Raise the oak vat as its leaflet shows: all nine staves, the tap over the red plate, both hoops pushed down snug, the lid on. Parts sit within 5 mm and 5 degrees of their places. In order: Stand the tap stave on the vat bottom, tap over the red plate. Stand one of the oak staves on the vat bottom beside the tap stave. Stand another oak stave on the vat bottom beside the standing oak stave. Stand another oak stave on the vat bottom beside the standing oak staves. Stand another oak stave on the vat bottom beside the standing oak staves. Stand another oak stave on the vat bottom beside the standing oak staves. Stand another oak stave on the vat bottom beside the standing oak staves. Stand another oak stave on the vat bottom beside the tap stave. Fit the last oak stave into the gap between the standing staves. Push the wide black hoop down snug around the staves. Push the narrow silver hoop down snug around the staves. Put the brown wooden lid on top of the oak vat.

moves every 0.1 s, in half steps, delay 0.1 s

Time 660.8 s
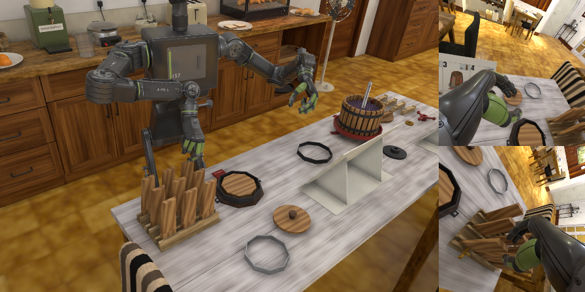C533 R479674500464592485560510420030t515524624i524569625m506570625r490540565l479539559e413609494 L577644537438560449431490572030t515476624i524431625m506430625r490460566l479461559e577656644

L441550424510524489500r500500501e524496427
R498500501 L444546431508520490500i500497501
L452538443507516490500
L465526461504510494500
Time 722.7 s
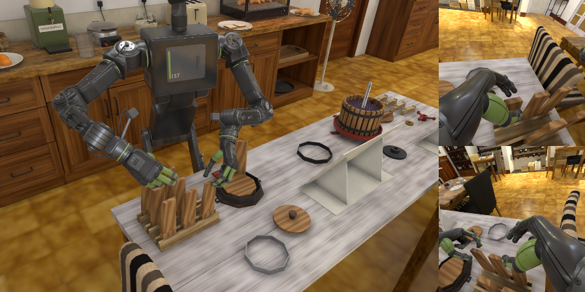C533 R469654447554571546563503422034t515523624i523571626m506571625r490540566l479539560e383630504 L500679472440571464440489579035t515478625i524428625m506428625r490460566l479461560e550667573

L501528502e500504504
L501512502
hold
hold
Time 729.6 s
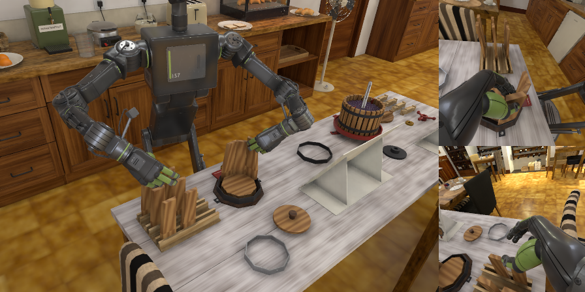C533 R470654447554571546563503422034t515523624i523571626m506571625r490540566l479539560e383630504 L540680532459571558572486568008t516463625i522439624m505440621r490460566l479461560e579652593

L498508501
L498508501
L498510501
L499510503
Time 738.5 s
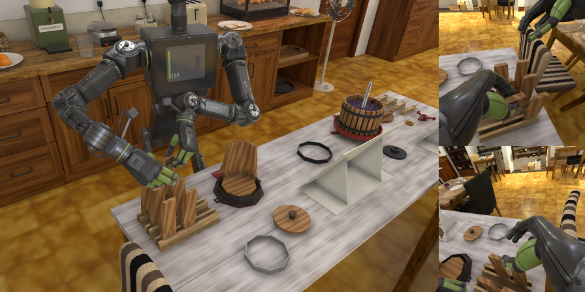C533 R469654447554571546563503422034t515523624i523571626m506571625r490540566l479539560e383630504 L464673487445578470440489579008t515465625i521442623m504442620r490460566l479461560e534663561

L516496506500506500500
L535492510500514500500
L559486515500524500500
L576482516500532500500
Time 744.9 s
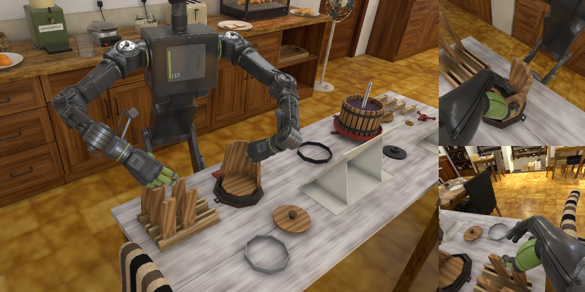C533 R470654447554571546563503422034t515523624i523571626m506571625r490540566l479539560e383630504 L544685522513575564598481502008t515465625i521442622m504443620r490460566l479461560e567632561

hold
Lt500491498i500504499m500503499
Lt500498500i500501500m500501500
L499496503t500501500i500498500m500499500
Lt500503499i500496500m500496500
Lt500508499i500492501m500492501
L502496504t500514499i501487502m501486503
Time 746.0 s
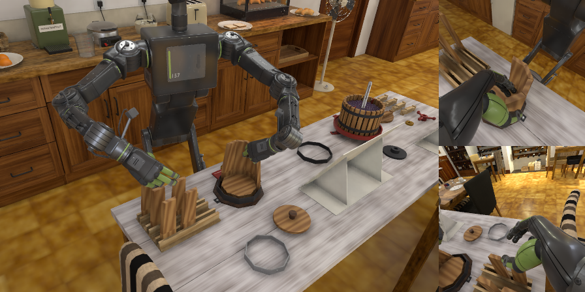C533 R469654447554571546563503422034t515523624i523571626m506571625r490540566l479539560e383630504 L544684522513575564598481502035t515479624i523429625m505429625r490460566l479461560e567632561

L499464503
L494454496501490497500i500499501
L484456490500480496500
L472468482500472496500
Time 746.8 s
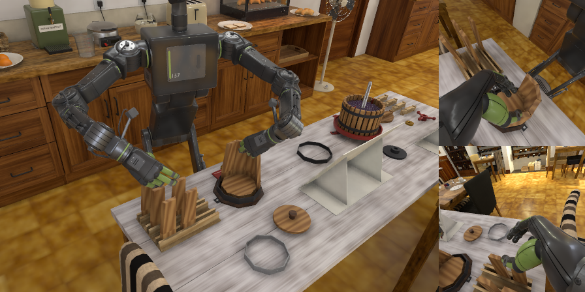C533 R469654447554571546563503422034t515523624i523571626m506571625r490540566l479539560e383630504 L536674516500574567594476527034t515478624i523428626m506429625r490460566l479461560e569629562

L466492474499462494500e504492500
L463494477499462494500
L463496477498464495500
L464496479497464493500
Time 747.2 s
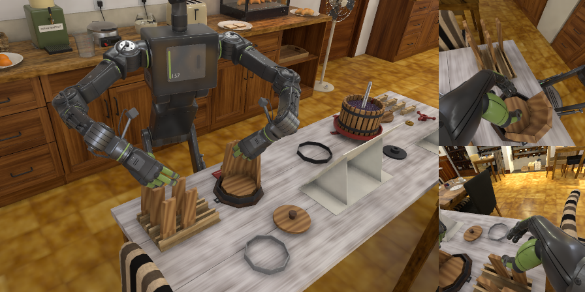C533 R470654447554571546563503422034t515523624i523571626m506571625r490540566l479539560e383630504 L528673510485575565581472551034t515478624i523428626m506429625r490460566l479461560e570628563

L464494479497462493500
L465496481495462494500
L465498481495464494500
L463498482496464491500
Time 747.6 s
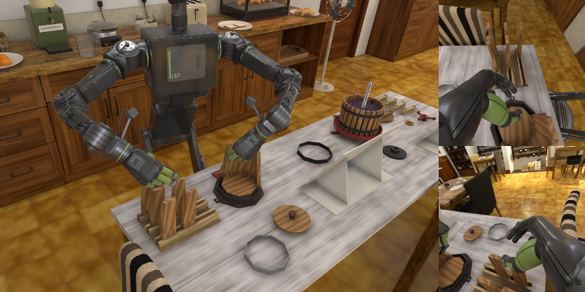C533 R469654447554571546563503422034t515523624i523571626m506571625r490540566l479539560e383630504 L519672504472577557563470572034t515478624i523428626m506429625r490460566l479461560e573628565

L462498480496464491500
L464496479494464492500e500486496
L464496479495464494500e500482496
L464496479495462494500
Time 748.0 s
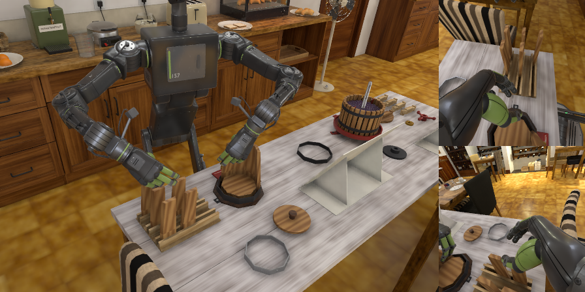C533 R469654447554571546563503422034t515523624i523571626m506571625r490540566l479539560e383630504 L511673499463581546540469586034t515478624i523428626m506429625r490460566l479461560e573626566

L462498480497462493500
L461498478496464491500
L461498478494464492500
L461496478494464492500
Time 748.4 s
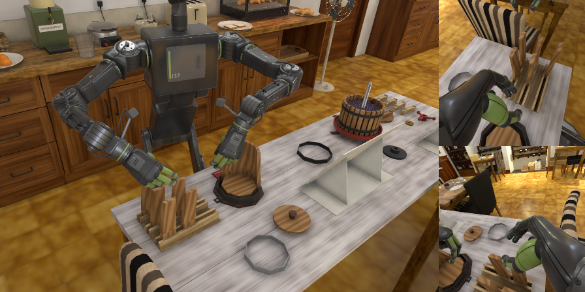C533 R469654447554571546563503422034t515523624i523571626m506571625r490540566l479539560e383630504 L502673493457584533513470594034t515478624i523428626m506429625r490460566l479461560e572622563

L461496478495462494500
L458496475495462494500
L453498473494464492500e454486462
L452498471493464490500e446486459
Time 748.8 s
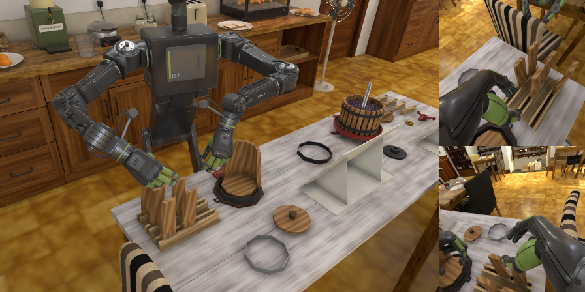C533 R469654447554571546563503422034t515523624i523571626m506571625r490540566l479539560e383630504 L493673487455588517486474595034t515478624i523428626m506429625r490460566l479461560e566619557

L451500470493464490500e436490457
L449502470491464491500e427496456
L450500472491466491500e424496460
L457500478492470493500e433502469
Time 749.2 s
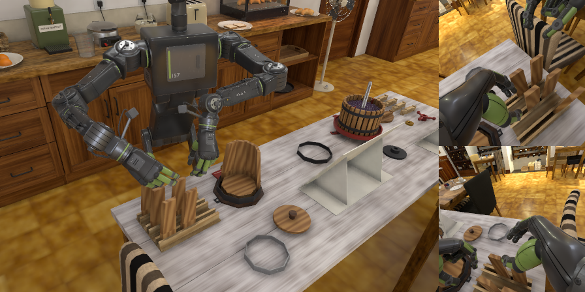C533 R469654447554571546563503422034t515523624i523571626m506571625r490540566l479539560e383630504 L483673479459591502460480589034t515478624i523428626m506429625r490460566l479461560e553617548

L464502484492474493500e436514474
L473500488495482494500e451522485
L482498495497488497500e467518491
L493498499e482510495
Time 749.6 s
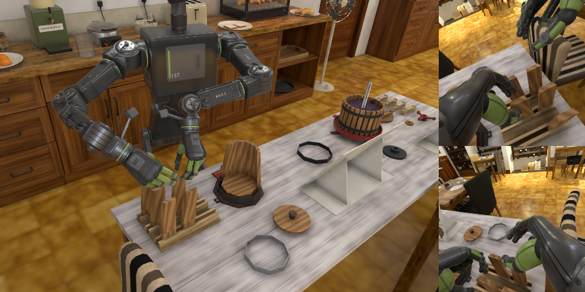C533 R469654447554571546563503422034t515523624i523571626m506571625r490540566l479539560e383630504 L475674474465593490443487581034t515478624i523428626m506429625r490460566l479461560e541619543

hold
L502498504500500500500
L500498504
L500500504
L500512504499500498500e494520501
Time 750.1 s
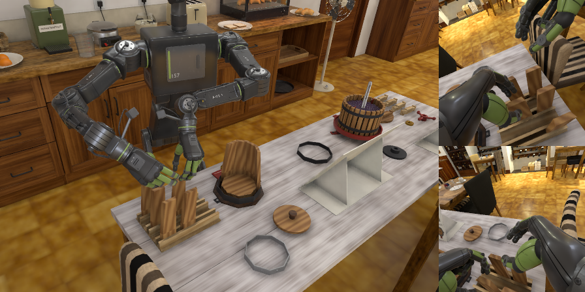C533 R470654447554571546563503422034t515523624i523571626m506571625r490540566l479539560e383630504 L474674474466593489440488579034t515478624i523428626m506429625r490460566l479461560e539620543

L501526506e493540503
L501538506
L502540505
L502534504
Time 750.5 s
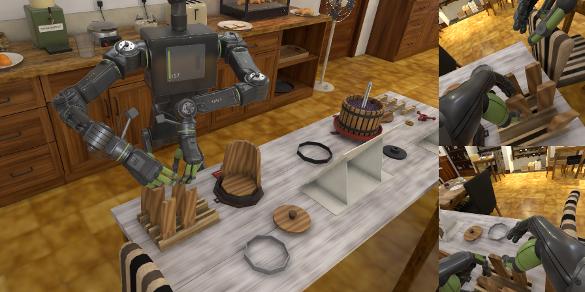C533 R469654447554571546563503422034t515523624i523571626m506571625r490540566l479539560e383630504 L473679474467594489440488579034t515478624i523428626m506429625r490460566l479461560e538626543

L502524504e494528505
L500514504
hold
hold
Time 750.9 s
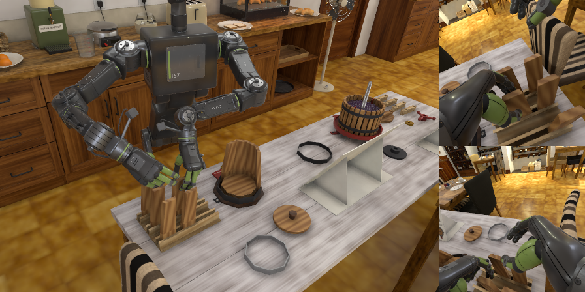C533 R469654447554571546563503422034t515523624i523571626m506571625r490540566l479539560e383630504 L474685474467594488440488579034t515478624i523428626m506429625r490460566l479461560e538631544

L501496502
Lt501492500i498504500m498504500
Lt500492500i499506499m498507497
Lt500492500i500507498m498507497
Lt500491500i500507498m500507497
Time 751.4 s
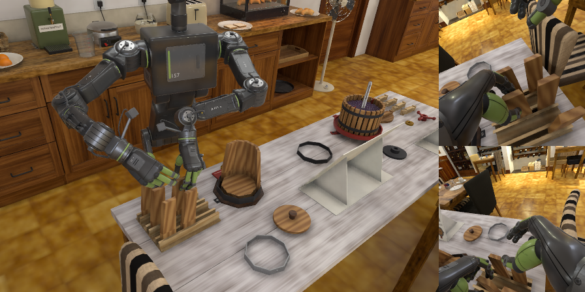C533 R469654447554571546563503422034t515523624i523571626m506571625r490540566l479539560e383630504 L474685474467594488440489579025t516472624i522432626m504433625r490460566l479461560e538631544

Lt501491499i499507498m500507497
Lt502490499i499507498m500507497
Lt502489498i499507498m500507497
Lt501488497i500507497m501507496
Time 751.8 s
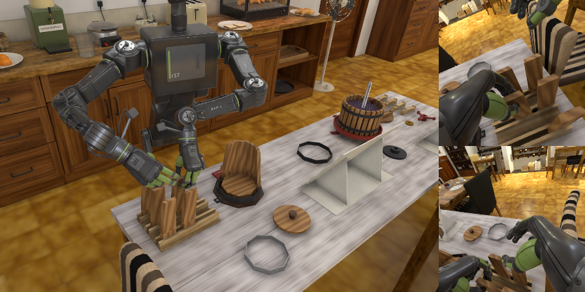C533 R469654447554571546563503422034t515523624i523571626m506571625r490540566l479539560e383630504 L474685474467594488440489579010t516465624i522440623m504440621r490460566l479461560e538631544

Lt501486496m501506497
Lt500486496
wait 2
L501492502
L501488502
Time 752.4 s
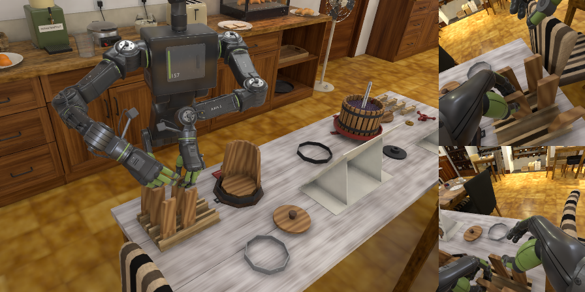C533 R469654447554571546563503422034t515523624i523571626m506571625r490540566l479539560e383630504 L473685474467594489440488579008t516464625i522440623m505441621r490460566l479461560e538631544

L502482499
L503474501
L504458500
L509446500498504501500
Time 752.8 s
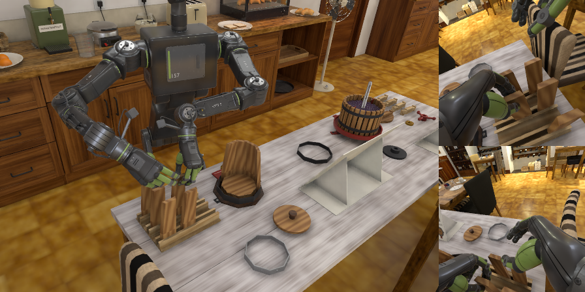C533 R469654447554571546563503422034t515523624i523571626m506571625r490540566l479539560e383630504 L474681474467594489440488579008t516464625i522440623m505441621r490460566l479461560e538629544

L531452506500514500500
L557470514500526500500e564480519
L575480519500534500500e583482532
L580484521500538500500
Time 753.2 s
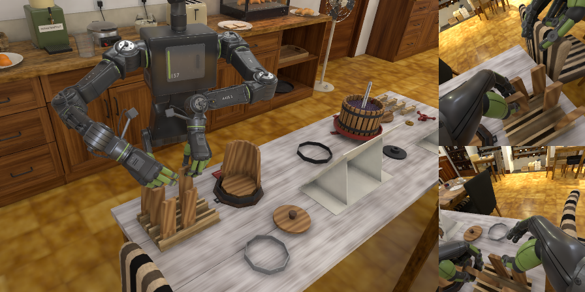C533 R469654447554571546563503422034t515523624i523571626m506571625r490540566l479539560e383630504 L482673475465594493451489587008t516464625i522441622m505441620r490460566l479461560e546625546

L579482519500540500500
L577482515500540500500
L578482517501538502500
L582482520500538500500
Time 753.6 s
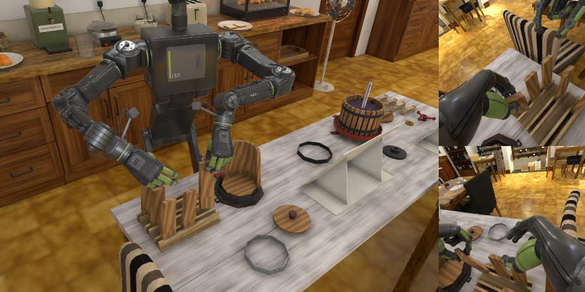C533 R470654447554571546563503422034t515523624i523571626m506571625r490540566l479539560e383630504 L498670479465594503478489597008t516464625i522441622m505441620r490460566l479461560e563623555

L583482519500538500500e548486542
L580482516500540500500
L568490519500540500500
L555498525500540500500
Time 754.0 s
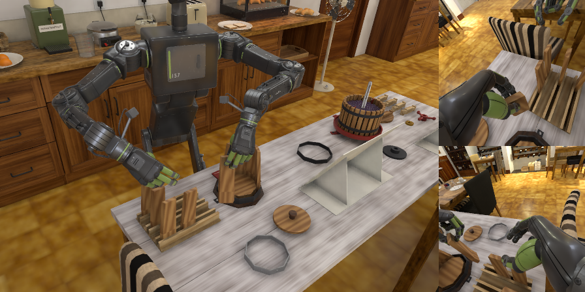C533 R470654447554571546563503422034t515523624i523571626m506571625r490540566l479539560e383630504 L516667483467594513506488599008t516464625i522441622m505441620r490460566l479461560e574620565

L549504530502540499500
L546506534502540499500
L544506533500538500500
L543506531500538500500
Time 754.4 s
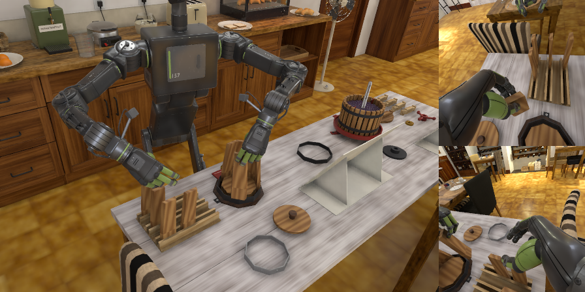C533 R469654447554571546563503422034t515523624i523571626m506571625r490540566l479539560e383630504 L526668489472593523535488593008t516464625i522441622m505441620r490460566l479461560e578623570

L543506531499540498500
L543506531499540498500
L543508531500540500500
L543506527500538500500
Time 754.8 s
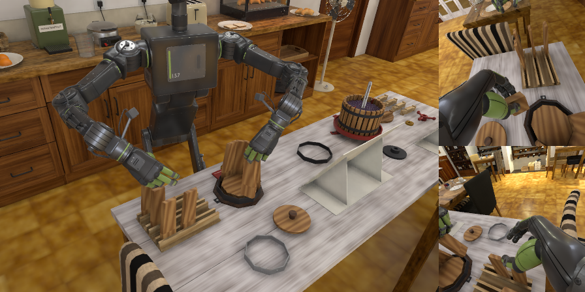C533 R470654447554571546563503422034t515523624i523571626m506571625r490540566l479539560e383630504 L536670495480594529560488579008t516464625i522441622m505441620r490460566l479461560e579625572

L536504525502538499500
L525502521502540499500
L513500514500540500500
L504500509500538500500e476488467
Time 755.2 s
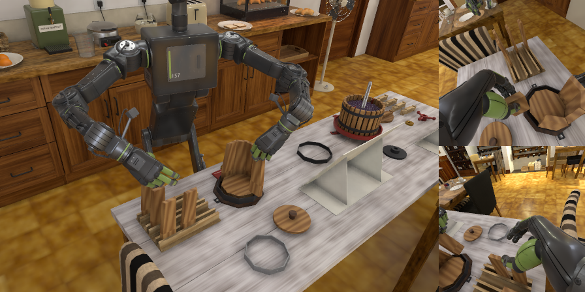C533 R470654447554571546563503422034t515523624i523571626m506571625r490540566l479539560e383630504 L543671500490593534580487559008t516464625i522441622m505441620r490460566l479461560e578626571

L499500507499538498500e473490464
L499498507501540497500
L499498507502540499500
L501498506500538500500
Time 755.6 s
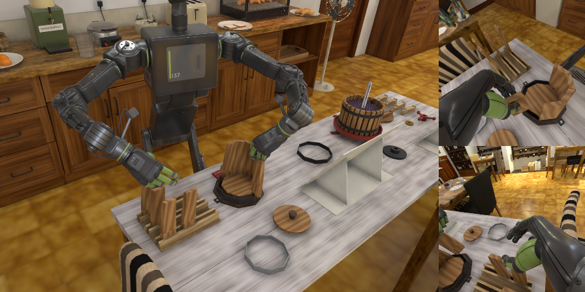C533 R470654447554571546563503422034t515523624i523571626m506571625r490540566l479539560e382630504 L543672501500593536593487533008t516464625i522441622m505441620r490460566l479461560e573625564

L502498508500538500500
L500498509502538499500
L497498508502538499500
L497498508499538498500
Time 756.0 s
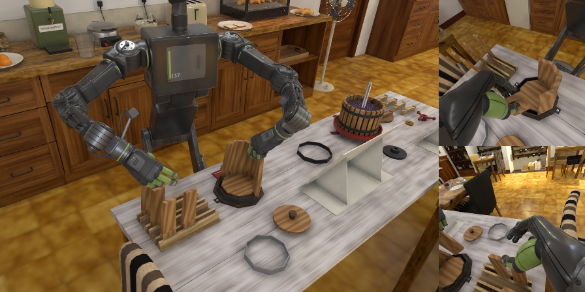C533 R470654447554571546563503422034t515523624i523571626m506571625r490540566l479539560e382630504 L544672502510593535599487506008t516464625i522441622m505441620r490460566l479461560e566623558

L500498509499538498500
L500500509500538500500
L500500509500540500500
L500498509500540500500
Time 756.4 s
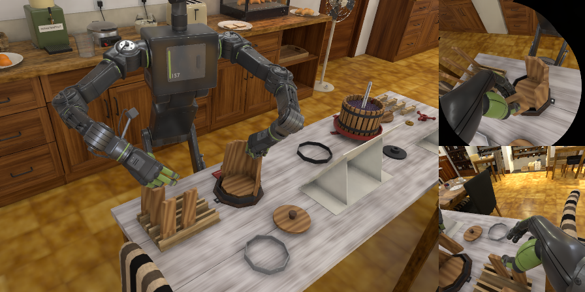C533 R469654447554571546563503422034t515523624i523571626m506571625r490540566l479539560e382630504 L544672503520593530597487478008t516464625i522441622m505441620r490460566l479461560e561622554

L502498508502536499500e472486482
L501500511502534499500e479482483
L497500517500528500500e497486499
L494504525500522500500e511490510
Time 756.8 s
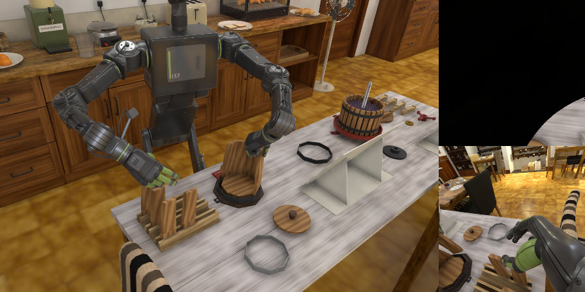C533 R469654447554571546563503422034t515523624i523571626m506571625r490540566l479539560e382630504 L544672504528593524587486452008t516464625i522441622m505441620r490460566l479461560e556620550

L493508532500512500500e521490512
L493510532
L495504522
hold
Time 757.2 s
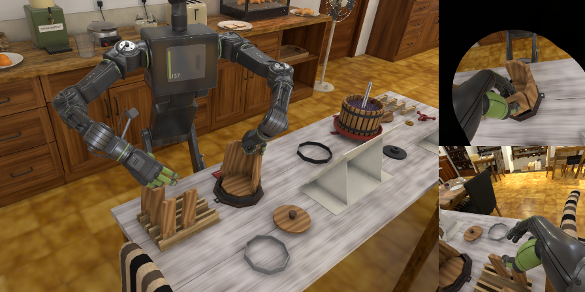C533 R470654447554571546563503422034t515523624i523571626m506571625r490540566l479539560e382630504 L543674509530593522583486446008t516464625i522441622m505441620r490460566l479461560e561618553

hold
hold
L500500504499502498500
L501502506496504495500
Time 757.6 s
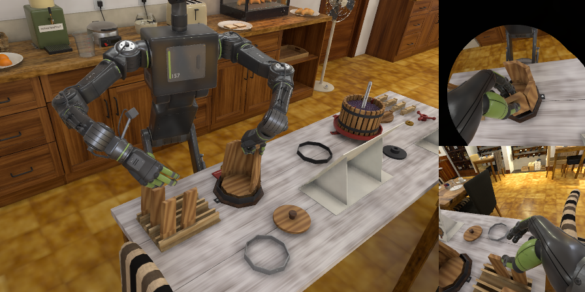C533 R469654447554571546563503422034t515523624i523571626m506571625r490540566l479539560e382630504 L542675509530593522583486446008t516464625i522441622m505441620r490460566l479461560e562619554

L500504509494508492500
L498506510494508492500
L495508509497506493500
L497508508498504495500
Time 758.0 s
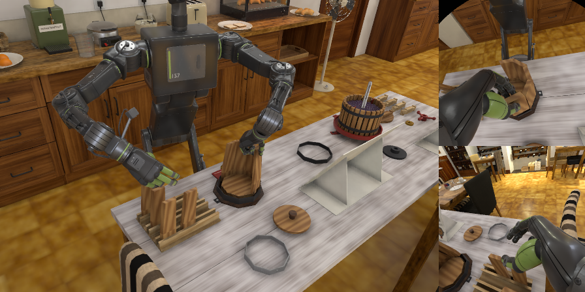C533 R470654447554571546563503422034t515523624i523571626m506571625r490540566l479539560e382630504 L542676510536592517579480442008t516464625i522441622m505441620r490460566l479461560e563618555

L498510505498504496500
L502510504
L502508504
L501508502
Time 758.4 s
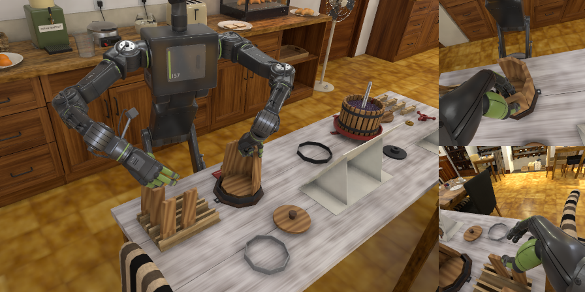C533 R469654447554571546563503422034t515523624i523571626m506571625r490540566l479539560e382630504 L542679511538591516578478441008t516464625i522441622m505441620r490460566l479461560e563619555

L501510502499500498500
L502496504500500500500
L502494504
hold
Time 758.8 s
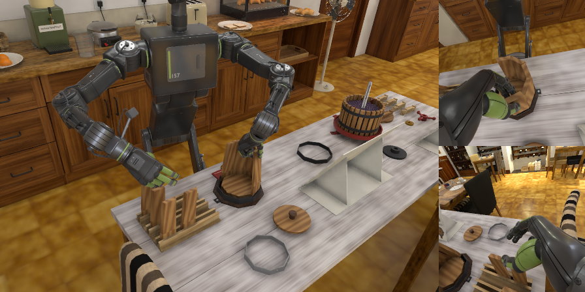C533 R469654447554571546563503422034t515523624i523571626m506571625r490540566l479539560e383630504 L542679511538591516577478441008t516464625i522441622m505442620r490460566l479461560e563620555

hold
hold
hold
L502490504497500499500
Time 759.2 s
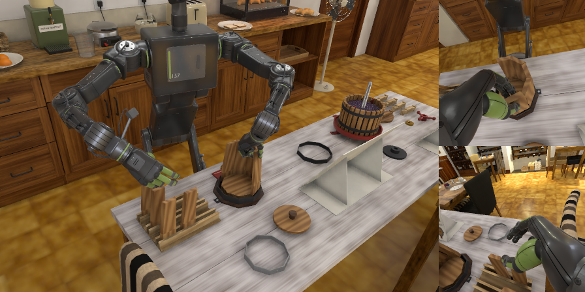C533 R469654447554571546563503422034t515523624i523571626m506571625r490540566l479539560e383630504 L542679511538591516578478441008t516464625i522441622m505442620r490460566l479461560e563620555

L502484504
L502486504
hold
hold
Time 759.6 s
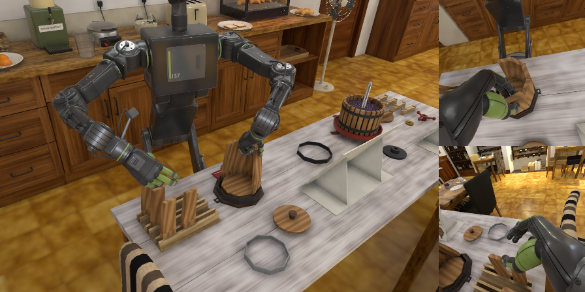C533 R469654447554571546563503422034t515523624i523571626m506571625r490540566l479539560e382630504 L542677511539591515577477441008t516464625i522441622m505442620r490460566l479461560e564619555

hold
hold
hold
hold
hold
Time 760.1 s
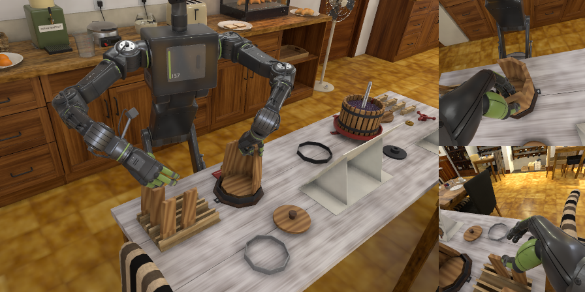C533 R469654447554571546563503422034t515523624i523571626m506571625r490540566l479539560e382630504 L542677511539591515577477441008t516464625i522441622m505442620r490460566l479461560e564619555

L500500504
L497506503501502497500
L495510504500502496500
L497510503
L500508504
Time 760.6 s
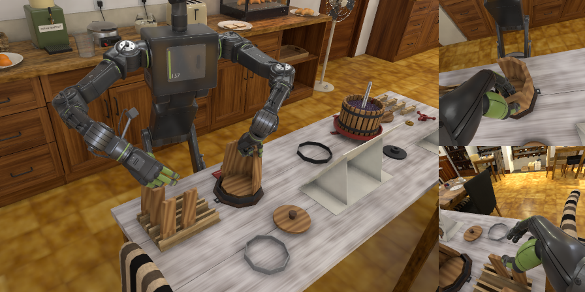C533 R469654447554571546563503422034t515523624i523571626m506571625r490540566l479539560e383630504 L541679511540590515576476440008t516464625i522441622m505442620r490460566l479461560e563619555

L500508504
L499508503
L499510503
L499510503
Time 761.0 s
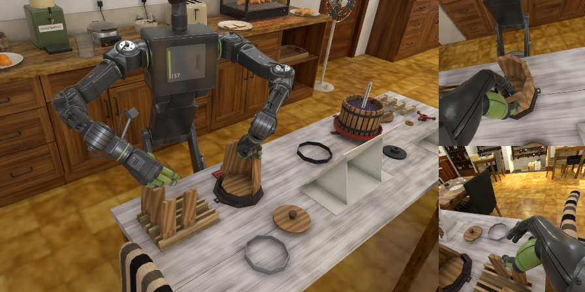C533 R469654447554571546563503422034t515523624i523571626m506571625r490540566l479539560e383630504 L541681511541590515576476440008t516464625i522441622m505442620r490460566l479461560e563621555

L502508504
L502508504
L502508504
L500508504
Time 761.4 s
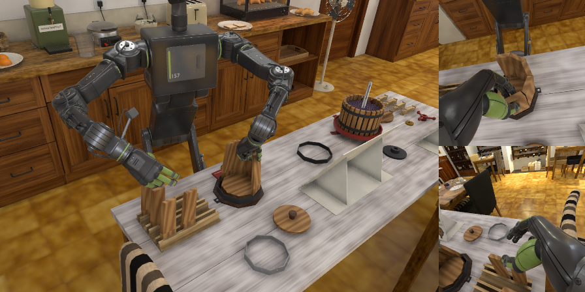C533 R469654447554571546563503422034t515523624i523571626m506571625r490540566l479539560e383630504 L541683511541590515576476440008t516464625i522441622m505442620r490460566l479461560e562622555

L500508504
L500508504
hold
L502498504
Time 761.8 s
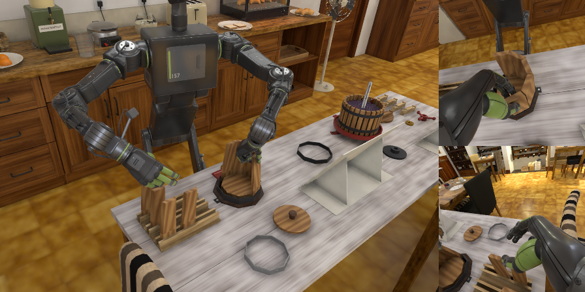C533 R469654447554571546563503422034t515523624i523571626m506571625r490540566l479539560e383630504 L541686511541590515576476440008t516464625i522441622m505442620r490460566l479461560e562623555

hold
L501498502
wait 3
Lt500487496
Lt500494498i500502499m500502499
L502496504t500501500i500499500m500499500
Lt500502500i500497500m500497500
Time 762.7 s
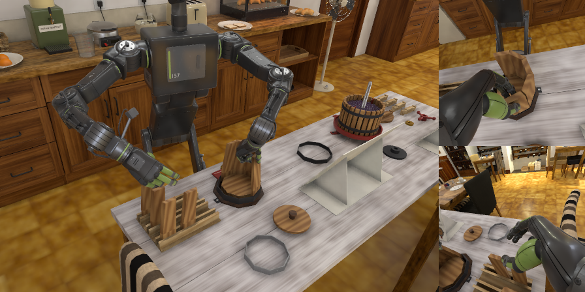C533 R469654447554571546563503422034t515523624i523571626m506571625r490540566l479539560e383630504 L541685511541590515576476440008t516465625i522441622m505442620r490460566l479461560e562623555

L501496502t500504500i500496501m500496501
L501496502t500515499i500488502m500488503
Lt500512499i501489502m501489503
Lt499507499i501494502m501494503
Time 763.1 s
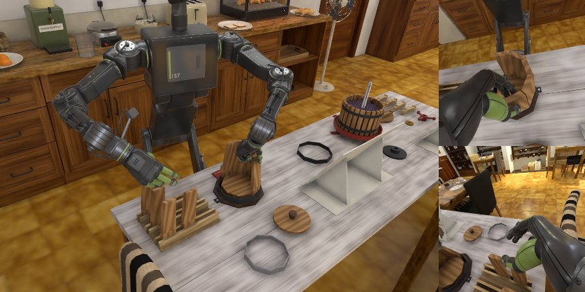C533 R469654447554571546563503422034t515523624i523571626m506571625r490540566l479539560e383630504 L541685511541590515576476440021t516471625i522435624m505435622r490460566l479461560e562623555

L502494504i501500501
R502498505496500506500 L502480504m501501501
R506498508492500510500 L500462504500498500500m501500501
R509498511486498517500 L502446505498490501500
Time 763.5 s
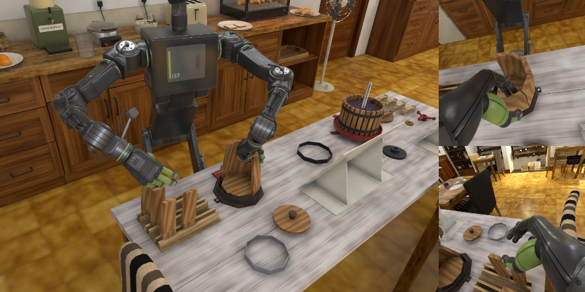C533 R469655447553572545563503422034t515523624i523571626m506571625r490540566l479539560e382630504 L541683511541590515576476440034t515478624i524429625m506429625r490460566l479461560e562622555

R512500512483498525500 L507440506498482501500
R516500515480498529500 L509448505497472503500
R517504519478498530500 L511462504498466505500
R516504517479498531500 L511470504498464505500
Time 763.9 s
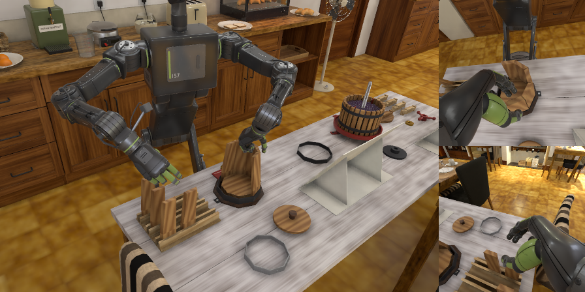C533 R471655449539584537563504423034t515523624i523571626m506571625r490540566l479539560e383626503 L542672511537591519584476451034t515478624i524429625m506429625r490460566l479461560e566618557

R516504517479498531500 L511472504498462505500e523488520
R518506516478498530500 L511470506498462505500
R518510516478498530500 L513468505495462504500
R518510516478498530500 L511468504495464504500
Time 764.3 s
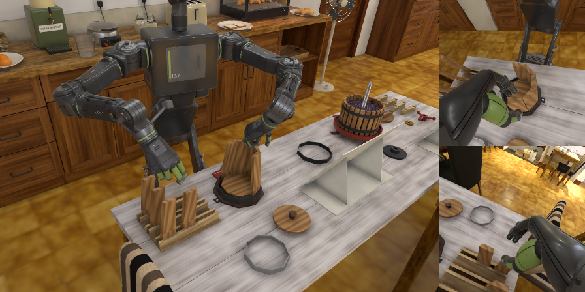C533 R474658451518596523563507423034t515523624i523571626m506571625r490540566l479539560e386622501 L544666512528592527595479476034t515478624i524429625m506429625r490460566l479461560e572615562

R521510517477498532500e537482485 L511468504498464505500
R519510518477498532500e539478484 L511470504499462507500
R517512519478496530500e538484487 L511472506499462507500
R515514518478496530500e541492488 L511480506499464507500
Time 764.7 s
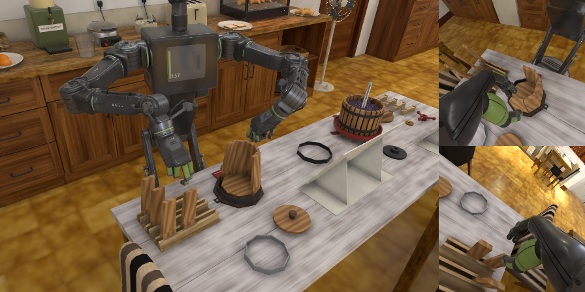C533 R477661454495600507562508422034t515523624i523571626m506571625r490540566l479539560e393618498 L546660512516594531598482504034t515478624i524429625m506429625r490460566l479461560e577614568

R516512517478498530500 L511482504499464507500
R516516515479498531500 L509490505502464508500e520498528
R516514515478498530500 L511488504502464508500e519500531
R516518517478498530500 L511492506500464509500e520506535
